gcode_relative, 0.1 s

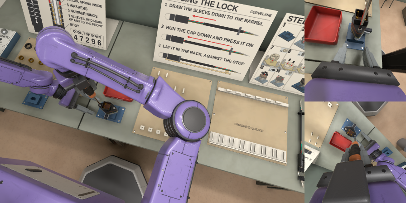R 393 71 231, 0 0 -100, -80 61 0, 31. L 391 112 34, 6 -76 -64, -100 -8 0, 50. Base. Camera 218 -217 787, 34 13 -93, 34 -94 0

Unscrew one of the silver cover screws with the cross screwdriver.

T1 G91 G1 X0.3 Y-0.1 Z3.0 A0.0 B0.0 C0.0 S0.1
